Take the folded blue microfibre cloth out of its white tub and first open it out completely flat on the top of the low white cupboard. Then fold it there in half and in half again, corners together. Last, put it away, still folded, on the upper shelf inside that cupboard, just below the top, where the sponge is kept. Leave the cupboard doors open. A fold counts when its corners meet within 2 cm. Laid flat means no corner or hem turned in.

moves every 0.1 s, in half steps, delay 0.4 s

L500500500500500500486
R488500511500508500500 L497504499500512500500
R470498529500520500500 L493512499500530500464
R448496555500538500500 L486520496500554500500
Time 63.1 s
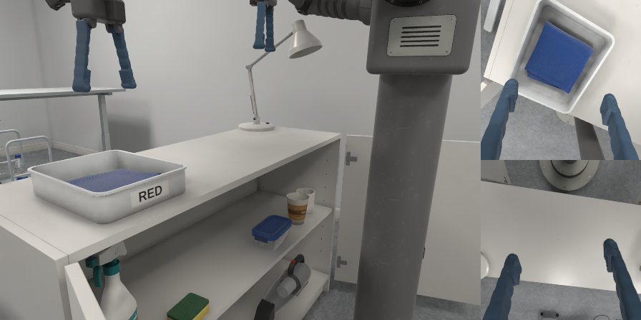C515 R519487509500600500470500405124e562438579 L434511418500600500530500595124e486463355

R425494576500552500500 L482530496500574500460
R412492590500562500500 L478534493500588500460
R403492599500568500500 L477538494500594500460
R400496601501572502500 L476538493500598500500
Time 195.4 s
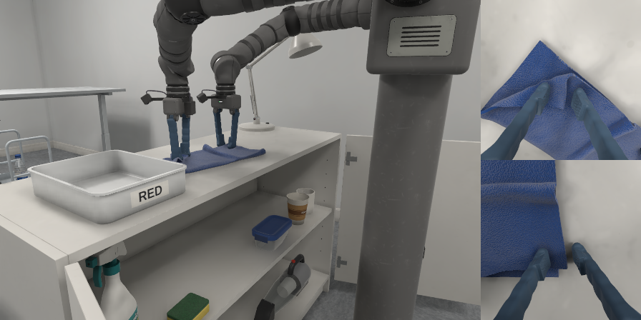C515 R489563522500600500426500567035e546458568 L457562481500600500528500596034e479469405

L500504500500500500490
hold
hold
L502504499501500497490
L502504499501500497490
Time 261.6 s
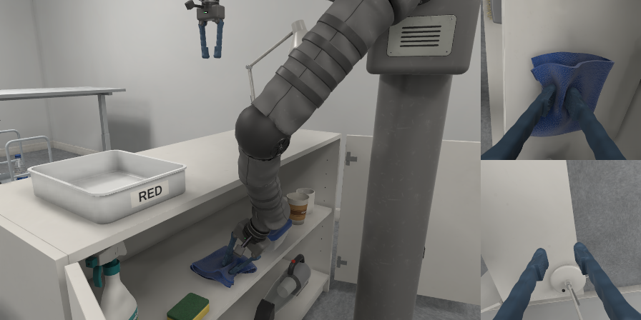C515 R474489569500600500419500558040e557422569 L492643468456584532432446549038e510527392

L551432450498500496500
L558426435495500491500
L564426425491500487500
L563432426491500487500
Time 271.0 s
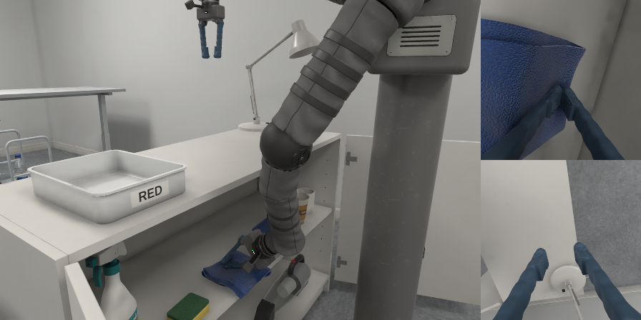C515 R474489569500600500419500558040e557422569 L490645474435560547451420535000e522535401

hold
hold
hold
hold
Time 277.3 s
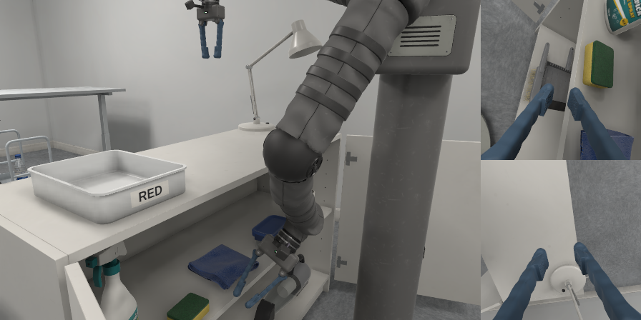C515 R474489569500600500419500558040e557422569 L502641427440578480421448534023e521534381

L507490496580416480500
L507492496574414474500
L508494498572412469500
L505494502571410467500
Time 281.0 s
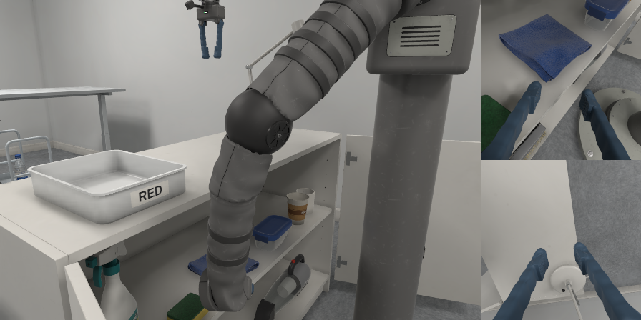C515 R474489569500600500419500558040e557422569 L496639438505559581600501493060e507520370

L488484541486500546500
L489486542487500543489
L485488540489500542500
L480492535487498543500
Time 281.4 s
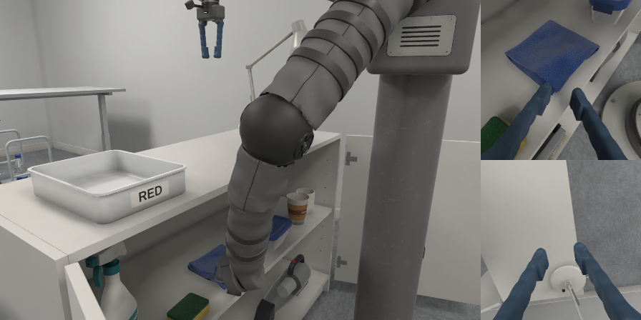C515 R474489569500600500419500558040e557422569 L495637446485564576595530493030e517523357

L475496534485496544493
L463500554476496549500e675582604
L446506574465494553496e667578660
L431514591458494557500e644566711
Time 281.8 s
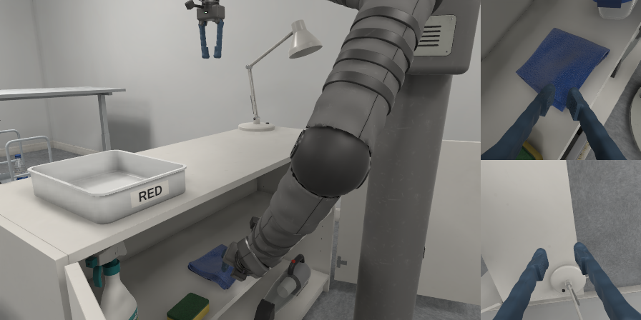C515 R474489569500600500419500558040e557422569 L494635453473564572587548490019e532531354

L429518592456492553500e611542733
L452518571464494539500e567522682
L477512546e533506609
Le510502544
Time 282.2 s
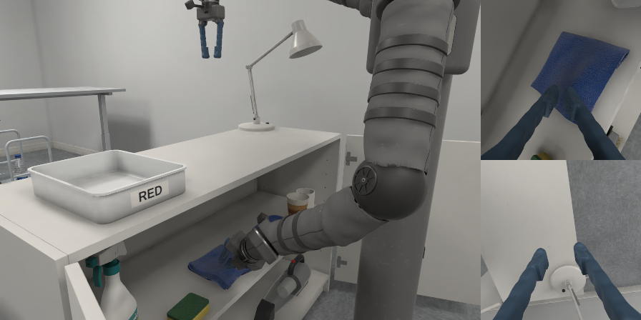C515 R474489568500600500419500558040e557422569 L488634461458562566573567484005e556543365

Le496500509
Le486500491
L500498504e482500483
Le477500478
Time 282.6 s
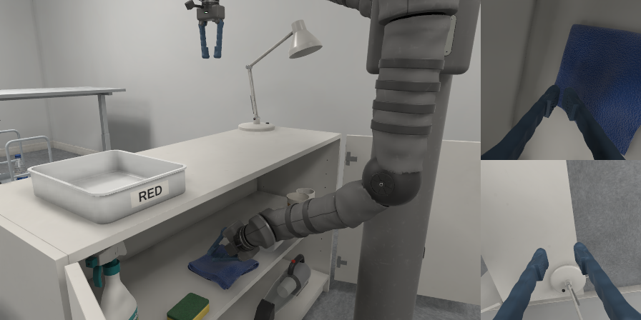C515 R474489569500600500419500558040e557422569 L479636473441561553556578471005e569548393

Le473498476
Le471498475
Le465496473
Le459496470
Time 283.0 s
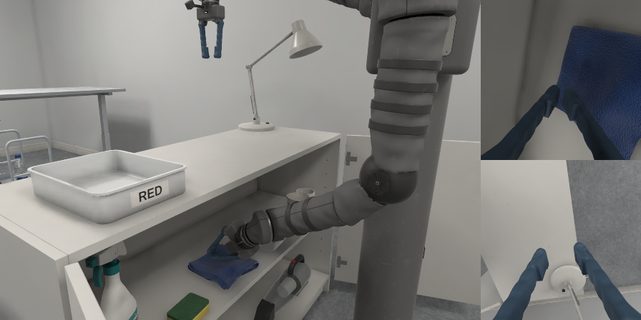C515 R474489569500600500419500558040e557422569 L479636474440561552555578471005e567548392

Le452494469
Le446492467
L498500501500500500495e439488471
L488506516495500507500e453494509
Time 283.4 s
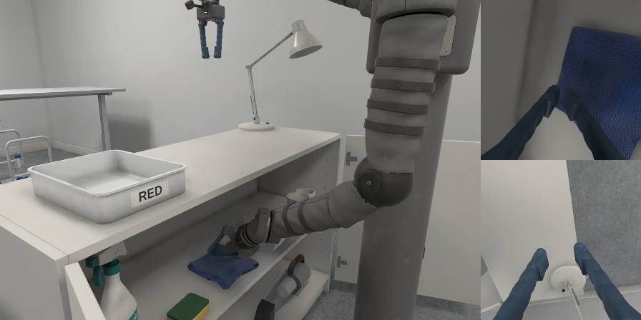C515 R474489569500600500419500558040e557422569 L479636474440561552555578471005e562548388

L471514536487500518500e471498561
L469526539485500519500
L475534534
L487532518
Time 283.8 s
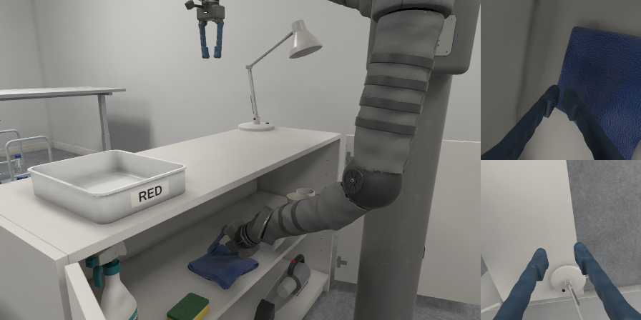C515 R474489569500600500419500558040e557422569 L479636474440561552555578471005e554547384

hold
hold
hold
hold
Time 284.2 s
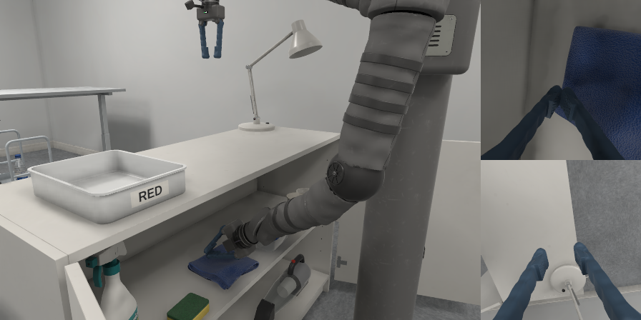C515 R474489569500600500419500558040e557422569 L475640479435559548548581466000e551547396

hold
hold
hold
L500508500
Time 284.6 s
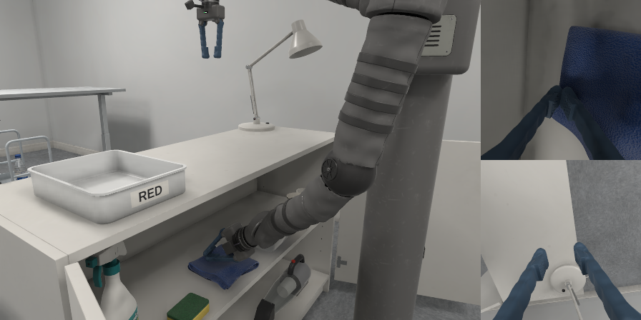C515 R474489569500600500419500558040e557422569 L474642480435559548548581465000e551547398

L500514500
L500522500
L500522500
L500518500
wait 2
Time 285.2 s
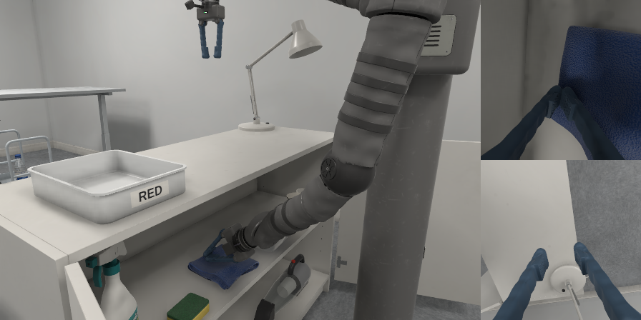C515 R474489569500600500419500558040e557422569 L475643480435559547548581465000e550546400

hold
L500502500
hold
L504502498
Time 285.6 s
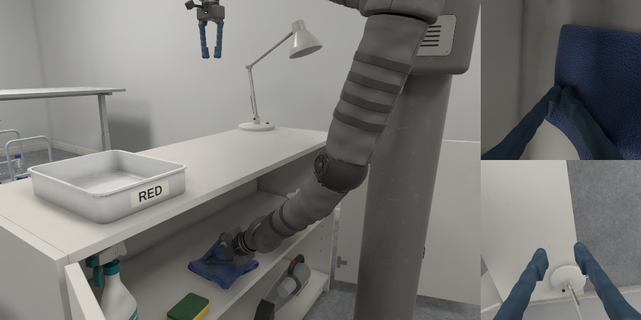C515 R474489569500600500419500558040e557422569 L474645480434559548547581466000e548546402

L517502489
L532502476
L547502466
L555502459
L559500457
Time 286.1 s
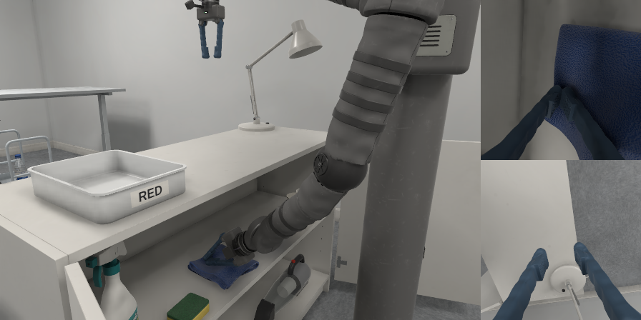C515 R474489569500600500419500558040e557422569 L474645480434559548547581465000e548546402

L561500456
L562502455
L561502454
L562502455
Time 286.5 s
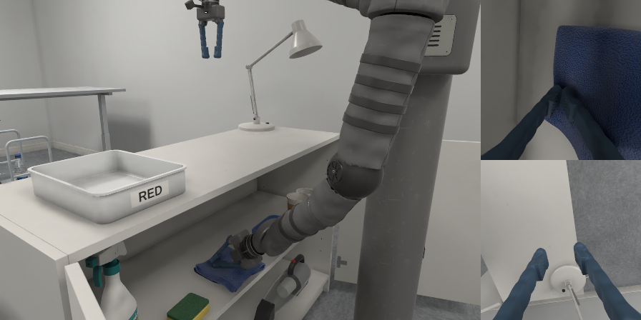C515 R474489569500600500419500558040e557422569 L482645475435559547548581465000e555547394

L561502454
L559500457
L554502460
L540502472
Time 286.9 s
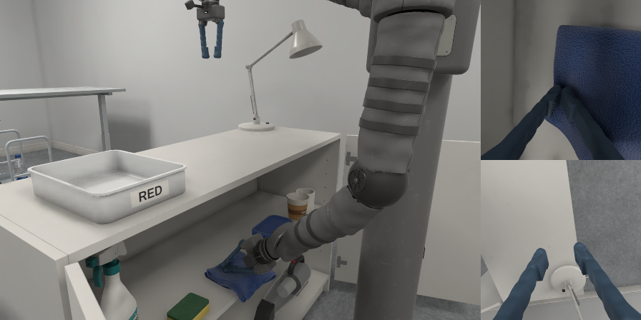C515 R474489569500600500419500558040e557422569 L491645468435559547548581465000e562548386

hold
hold
hold
hold
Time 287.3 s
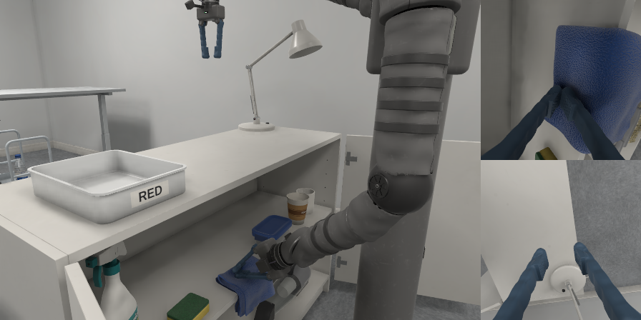C515 R474489569500600500419500558040e557422569 L499645462435559547548581466000e568547379

hold
hold
hold
hold
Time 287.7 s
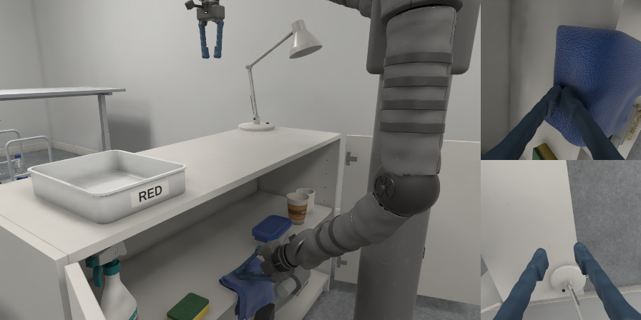C515 R474489569500600500419500558040e557422569 L500645462434559548547581466000e568547378

hold
hold
hold
hold
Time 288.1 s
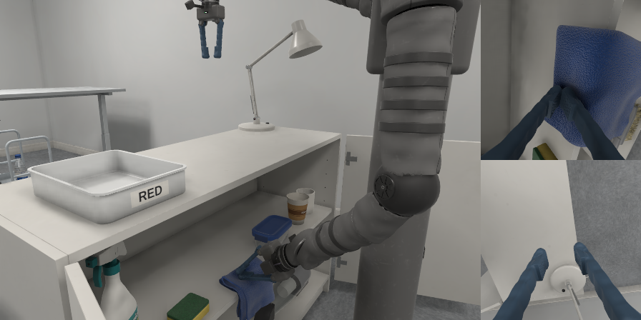C515 R474489569500600500419500558040e557422569 L500645462434559548547581466000e568547378

hold
hold
hold
hold
